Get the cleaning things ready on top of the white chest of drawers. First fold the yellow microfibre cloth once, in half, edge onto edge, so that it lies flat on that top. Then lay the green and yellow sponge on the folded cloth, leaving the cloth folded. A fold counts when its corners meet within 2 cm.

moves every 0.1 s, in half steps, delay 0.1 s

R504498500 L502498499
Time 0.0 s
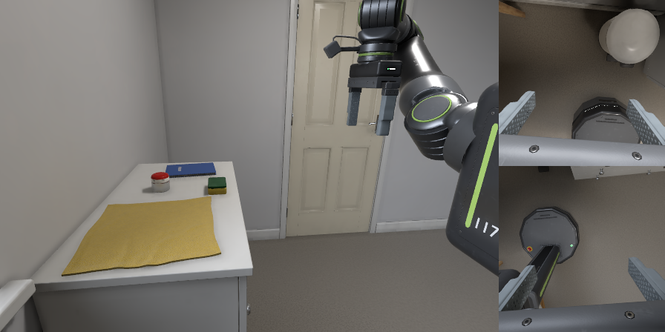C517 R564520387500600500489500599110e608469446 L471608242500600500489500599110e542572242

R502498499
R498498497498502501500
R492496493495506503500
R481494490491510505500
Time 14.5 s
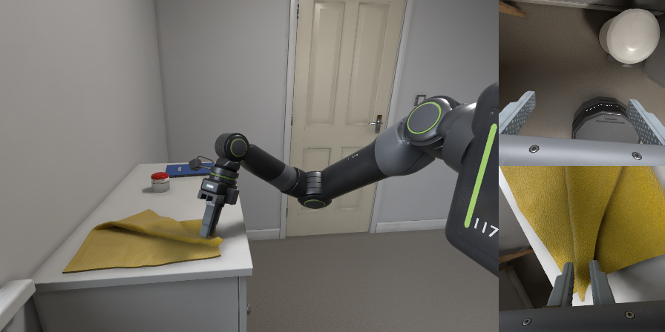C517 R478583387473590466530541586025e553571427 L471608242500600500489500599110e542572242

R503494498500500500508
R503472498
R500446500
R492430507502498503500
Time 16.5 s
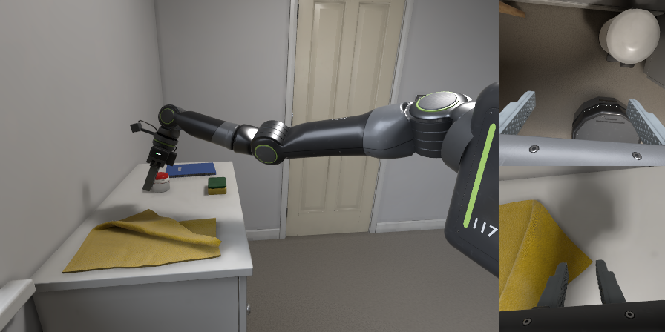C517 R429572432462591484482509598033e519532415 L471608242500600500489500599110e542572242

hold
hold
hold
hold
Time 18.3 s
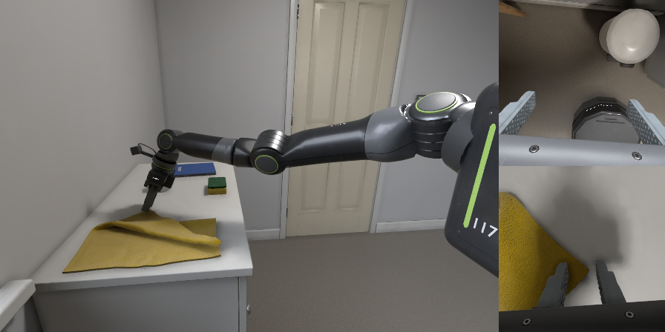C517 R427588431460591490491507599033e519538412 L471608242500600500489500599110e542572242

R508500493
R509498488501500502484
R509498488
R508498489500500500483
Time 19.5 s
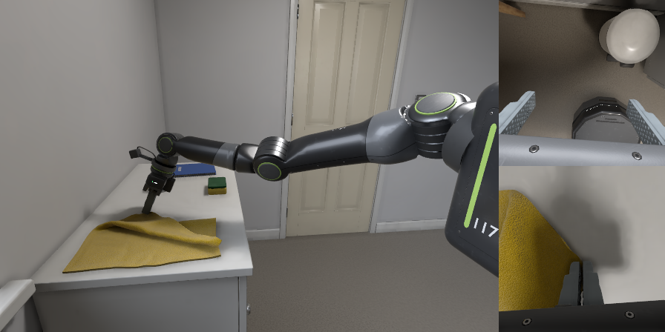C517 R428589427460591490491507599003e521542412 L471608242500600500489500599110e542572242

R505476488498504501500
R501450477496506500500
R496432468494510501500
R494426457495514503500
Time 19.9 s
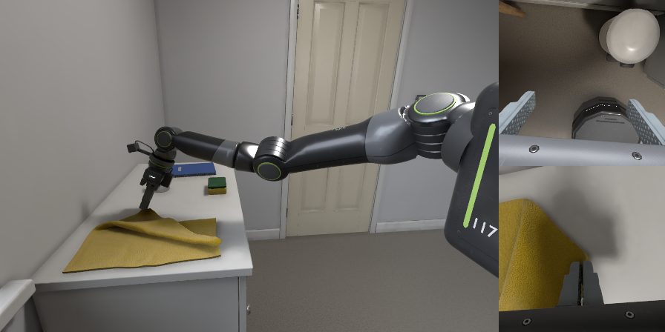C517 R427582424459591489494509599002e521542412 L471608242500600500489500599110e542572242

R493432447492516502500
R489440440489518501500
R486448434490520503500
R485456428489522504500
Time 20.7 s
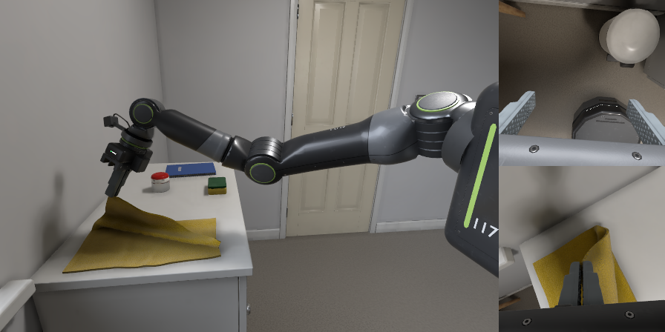C517 R420562396452587490525525594002e515540401 L471608242500600500489500599110e542572242

R483504420486526503500
R483512420486526503500
R486528425489524504500
R486538434490520503500
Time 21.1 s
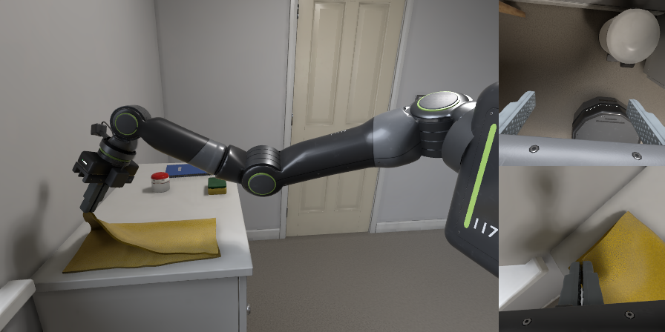C517 R415564378448585491542535584002e513543389 L471608242500600500489500599110e542572242

R489554447490516503500
R493560458493514504500
R500556475497508502500
R502540487498504501500
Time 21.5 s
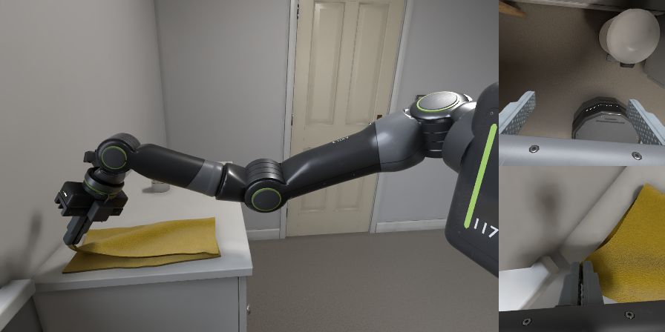C517 R412577367446584492551540576002e513548380 L471608242500600500489500599110e542572242

R503520498
hold
hold
hold
hold
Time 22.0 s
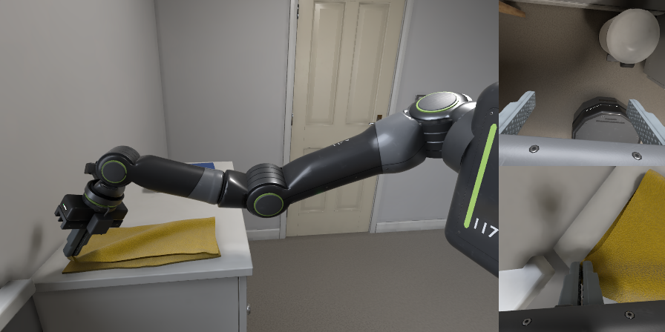C517 R412581366445583493552541575002e514550379 L471608242500600500489500599110e542572242

hold
R502498503
hold
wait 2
R504508500
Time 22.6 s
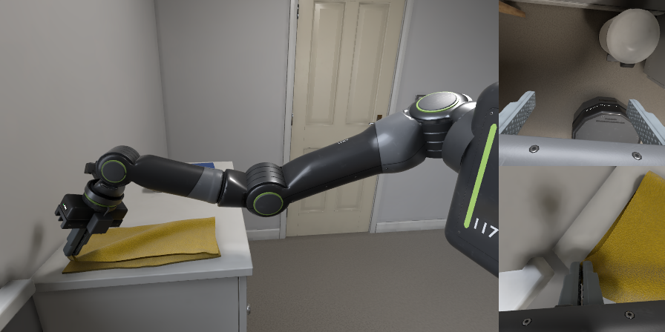C517 R412581367445583493552541575002e514550379 L471608242500600500489500599110e542572242

R504516503500502500522
R504512503
R504502500
hold
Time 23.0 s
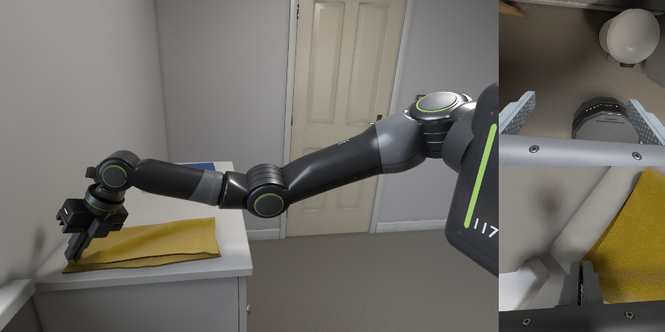C517 R412583367445583493553541575002e514550379 L471608242500600500489500599110e542572242

hold
hold
R504492500
R505466502
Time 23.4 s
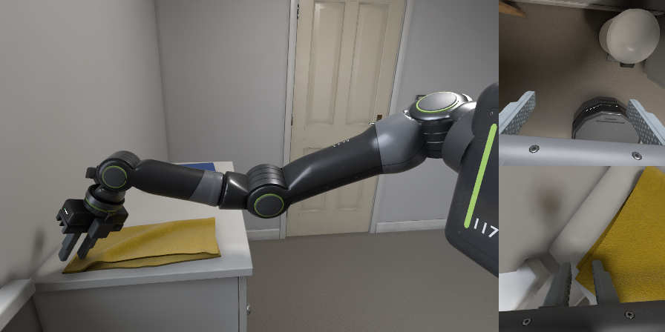C517 R412583367445583493553541575024e514550379 L471608242500600500489500599110e542572242

R508436507499500498540
R521428529498504497540
R536438556496510493540
R549464576495514491540
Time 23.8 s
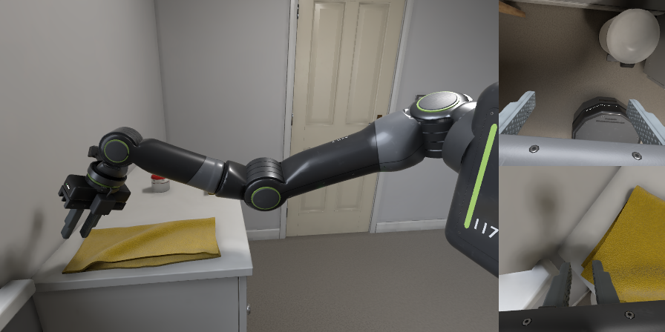C517 R414571372447584494555540573031e513548382 L471608242500600500489500599110e542572242

R556486588494518490540
R559496593494518490540
R557496594494518490533
R559498593494518490500
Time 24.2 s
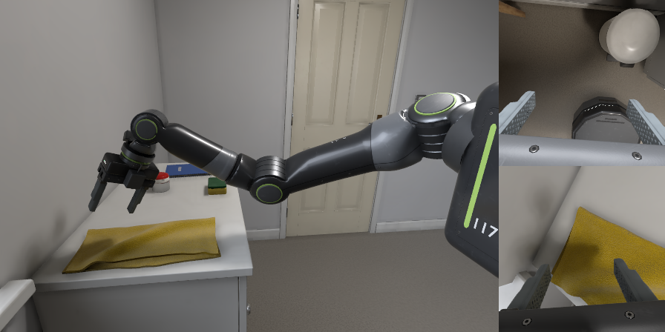C517 R426567391452588496567539563083e518551396 L471608242500600500489500599110e542572242

R559496593494518490500
R559496593494516490500
R558496591493516488500
R557496590495518487500
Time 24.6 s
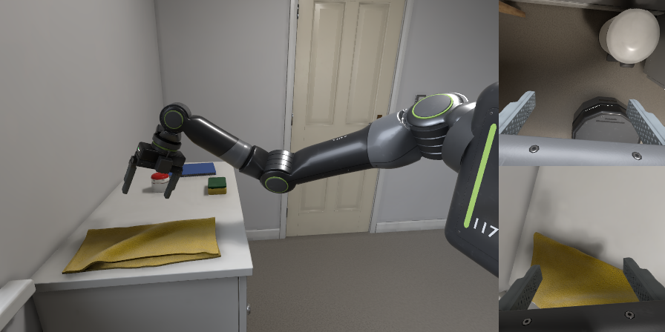C517 R438567412459591498577536552098e525551413 L471608242500600500489500599110e542572242

R557494590496518489500
R559494589495518491500
R560494590494516490500
R560494590494516490500
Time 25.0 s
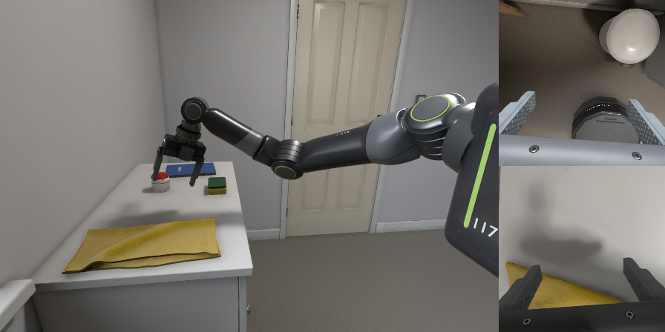C517 R451566433467594499587531539098e534548428 L471608242500600500489500599110e542572242

R557494590494518490500
R556494588496518489500
R558496587496516489500
R558496587495516491500
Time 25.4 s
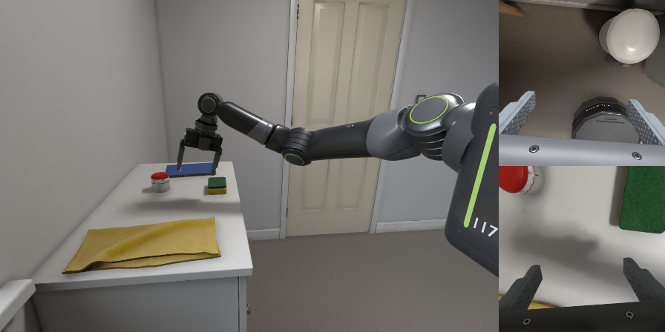C517 R463565453475597499593524526098e543541439 L471608242500600500489500599110e542572242

R556498588495518491500
R551510579495516491500
R541524562498512492500
R526540534500506496500
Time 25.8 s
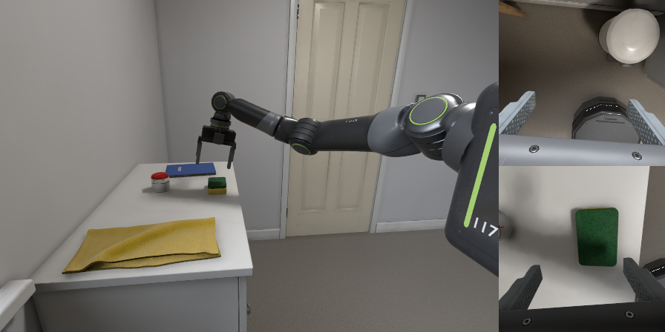C517 R474567472481598497597519514098e549535445 L471608242500600500489500599110e542572242

R512546509
R503528498
R503506496
hold
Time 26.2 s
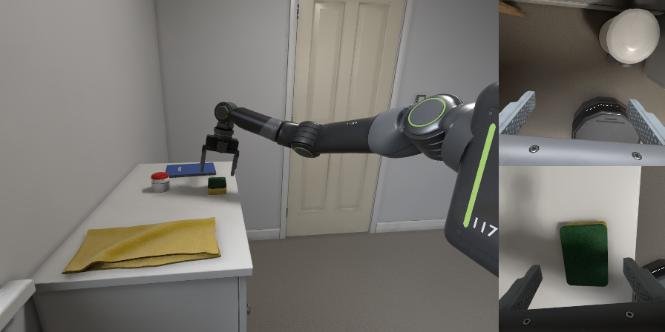C517 R476575475483598498598518512098e551537446 L471608242500600500489500599110e542572242

hold
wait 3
R503498494
hold
hold
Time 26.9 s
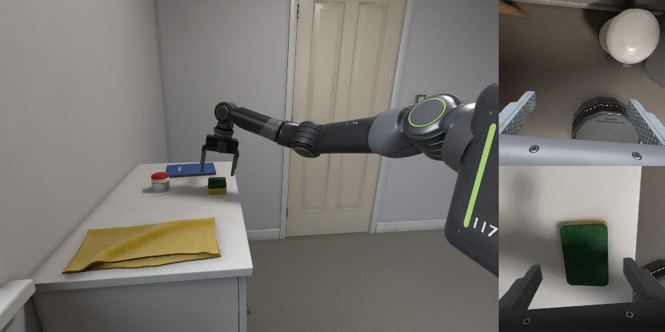C517 R476575475483598498598518512098e551537446 L471608242500600500489500599110e542572242

R503496498
hold
R503506498500502500500
R502524499500504500500
R502534499
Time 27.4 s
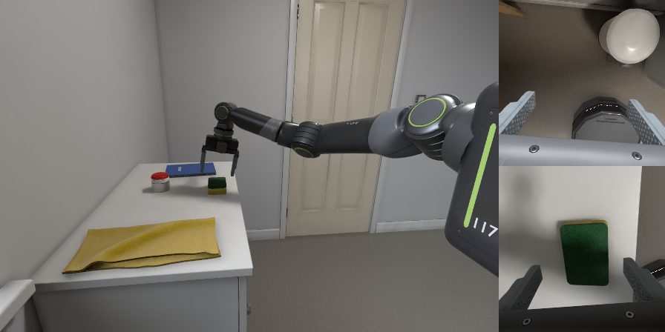C517 R476576475483598498598517512098e551538446 L471608242500600500489500599110e542572242

R503534501
R504532500
R505530497
R503522498
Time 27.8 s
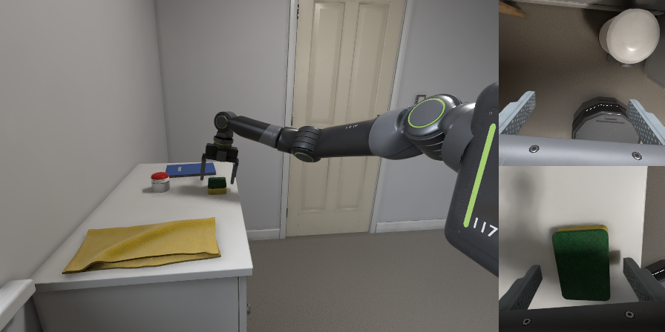C517 R476584475483598498598517510098e551541445 L471608242500600500489500599110e542572242

R503508498
hold
hold
R503496498500500500460
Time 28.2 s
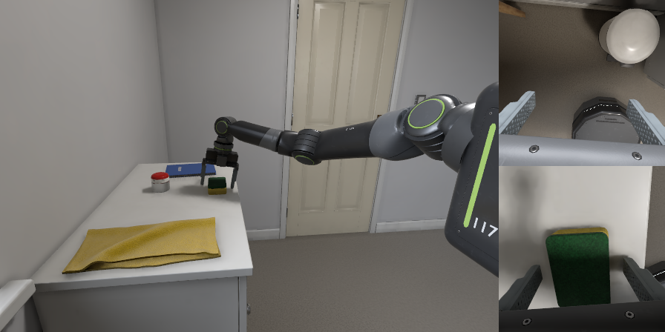C517 R475587475483598498598517510098e551543444 L471608242500600500489500599110e542572242

R503496498500500500460
R503496496500500500460
hold
R503498498500500500460
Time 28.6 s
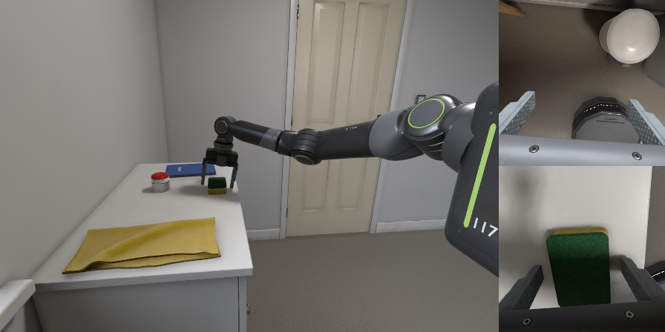C517 R475587475483599498598517510087e551542444 L471608242500600500489500599110e542572242

R505498497500500500465
hold
hold
hold
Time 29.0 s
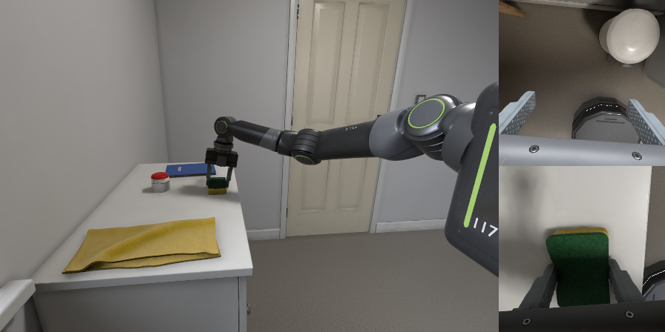C517 R476587475483599498598517511054e551542444 L471608242500600500489500599110e542572242

hold
R503482498
R503454498
R502428495
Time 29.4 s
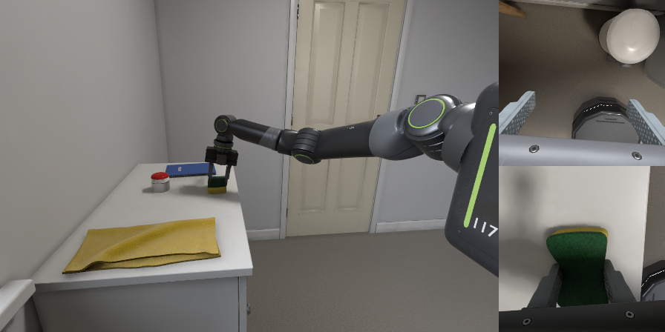C517 R476584475483599498598517510047e551542444 L471608242500600500489500599110e542572242

R499414487
R489422465
R476444438
R466468416
